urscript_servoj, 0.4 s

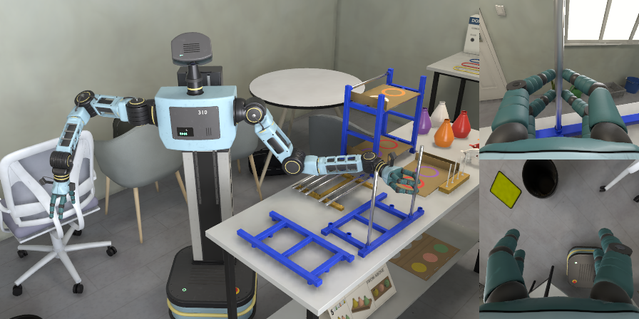R joints 87 119 -113 115 -110 61 3, 252 -559 -6, 8 -15 -99, -100 0 -8, 112, tips 19 -66 131, 19 66 131, -19 66 131, -19 -66 131. L joints 3 30 77 71 82 -45 15, 330 818 150, 83 56 0, 56 -83 0, 7, tips 19 11 131, 19 -12 130, -19 -12 131, -19 11 131. Torso joints 656. Base. Camera 1833 323 1063, -88 -8 -47, -7 100 -4
servoj([1.5170, 2.0794, -1.9755, 2.0088, -1.9149, 1.0705, 0.0437]) # right
rq_move(0) # right
set_thumb([0.019, -0.066, 0.131]) # right
set_index([0.019, 0.066, 0.131]) # right
set_middle([-0.019, 0.066, 0.131]) # right
set_ring([-0.019, -0.066, 0.131]) # right
servoj([0.0514, 0.5221, 1.3483, 1.2364, 1.4372, -0.7877, 0.2685]) # left
rq_move(240) # left
set_thumb([0.019, 0.011, 0.131]) # left
set_index([0.019, -0.012, 0.130]) # left
set_middle([-0.019, -0.012, 0.131]) # left
set_ring([-0.019, 0.011, 0.131]) # left
set_torso([0.656])
set_base([0.000, 0.000, 0.0000])

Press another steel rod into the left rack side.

servoj([1.5170, 2.0799, -1.9747, 2.0096, -1.9148, 1.0713, 0.0438]) # right
servoj([0.0508, 0.5228, 1.3474, 1.2376, 1.4353, -0.7872, 0.2723]) # left
rq_move(212) # left
set_thumb([0.019, 0.018, 0.131]) # left
set_index([0.019, -0.019, 0.130]) # left
set_middle([-0.019, -0.019, 0.131]) # left
set_ring([-0.019, 0.018, 0.131]) # left
